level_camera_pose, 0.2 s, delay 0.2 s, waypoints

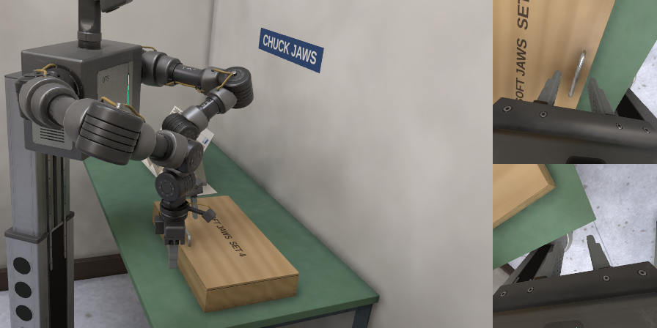R -104 678 1083, 2 100 5, 18 4 -98, 40. L -101 720 1387, 19 98 -2, -87 16 -46, 45. Base. Camera 880, 4 35 93, 99 -12 0
R474670521502600505518504402040 L475680597519598498413516454045 B500500500

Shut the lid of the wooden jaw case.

R474670521502600505519505402040 L470667592516599495413512451045
